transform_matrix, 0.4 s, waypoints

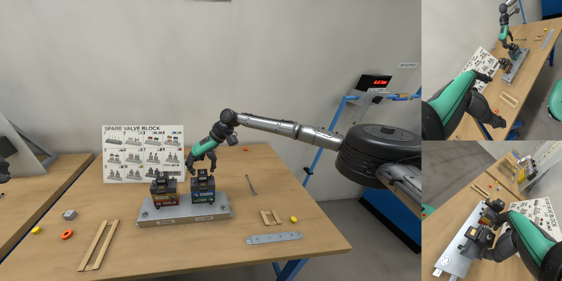R 533 -31 216, -4 -3 -100, 1 100 -3, 54, tips 15 13 124, 24 81 125, 6 81 125, -10 40 66, -21 39 60. L 279 335 429, 0 0 -100, -86 51 0, 96, tips 15 10 123, 23 -102 126, 6 -106 125, -10 -40 66, -21 -39 59. Base. Camera 115 -11 601, 85 -10 -52, -11 -99 1
right matrix: -0.999 0.011 -0.037 0.533 0.013 1.000 -0.027 -0.031 0.037 -0.028 -0.999 0.216; gripper: 0.054; thumb: 0.015 0.013 0.124; index: 0.024 0.081 0.125; middle: 0.006 0.081 0.125; ring: -0.010 0.040 0.066; little: -0.021 0.039 0.060
left matrix: -0.507 -0.862 -0.003 0.279 -0.862 0.507 -0.003 0.335 0.004 0.002 -1.000 0.429; gripper: 0.096; thumb: 0.015 0.010 0.123; index: 0.023 -0.102 0.126; middle: 0.006 -0.106 0.125; ring: -0.010 -0.040 0.066; little: -0.021 -0.039 0.059
base: 0.000 0.000 0.000

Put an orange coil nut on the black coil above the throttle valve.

right matrix: -0.984 0.173 -0.030 0.492 0.174 0.985 -0.023 -0.078 0.026 -0.028 -0.999 0.286; ring: -0.010 0.040 0.065
left matrix: -0.506 -0.862 -0.001 0.325 -0.862 0.506 -0.002 0.373 0.002 -0.001 -1.000 0.343; gripper: 0.062; thumb: 0.015 -0.014 0.124; index: 0.023 -0.087 0.125; middle: 0.006 -0.086 0.125; ring: -0.010 -0.040 0.065
base: 0.000 0.000 0.001
